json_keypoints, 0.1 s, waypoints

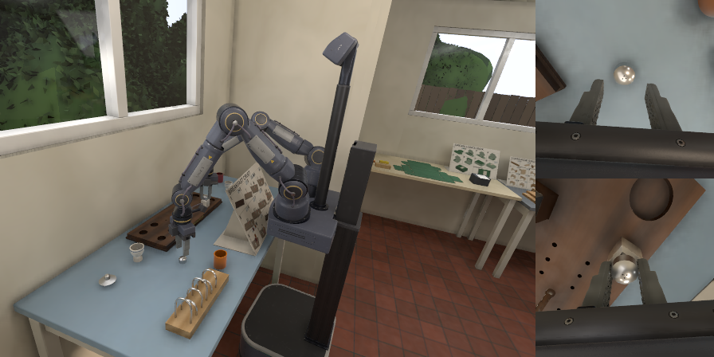R 532 83 84, 0 -1 -100, -72 -69 0, 28. L 378 458 62, 0 0 -100, -90 43 0, 46. Base. Camera -175 1153 721, 31 -87 -37, -92 -38 11
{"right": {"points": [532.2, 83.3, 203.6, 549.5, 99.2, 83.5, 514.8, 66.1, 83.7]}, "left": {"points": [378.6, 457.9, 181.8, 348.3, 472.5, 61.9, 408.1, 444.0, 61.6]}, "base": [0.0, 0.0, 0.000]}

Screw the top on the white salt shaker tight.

{"right": {"points": [532.3, 82.6, 201.0, 541.4, 85.1, 81.0, 522.3, 79.2, 81.1]}, "left": {"points": [378.5, 458.7, 181.9, 348.2, 473.3, 62.0, 407.9, 444.8, 61.7]}, "base": [0.5, -0.3, 0.000]}
